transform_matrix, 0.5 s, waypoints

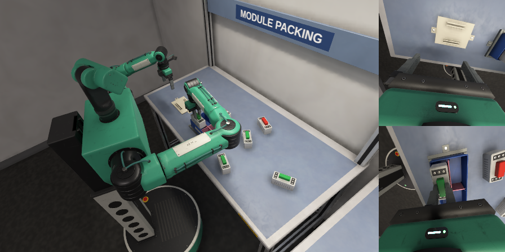R 443 197 986, 0 0 -100, 97 24 0, 17. L 354 503 1052, 0 0 -100, 24 -97 0, 110. Base. Camera 241 -691 1844, 11 69 -71, 94 -30 -15
right matrix: -0.241 0.971 -0.002 0.443 0.971 0.241 0.002 0.197 0.002 -0.002 -1.000 0.986; gripper: 0.017
left matrix: 0.970 0.244 -0.004 0.354 0.244 -0.970 0.001 0.503 -0.003 -0.001 -1.000 1.052; gripper: 0.110
base: 0.000 0.000 0.000

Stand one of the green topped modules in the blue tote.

right matrix: -0.241 0.970 -0.004 0.444 0.970 0.241 0.001 0.197 0.002 -0.003 -1.000 0.948; gripper: 0.000
left matrix: 0.970 0.244 -0.004 0.354 0.244 -0.970 0.002 0.503 -0.003 -0.003 -1.000 1.052
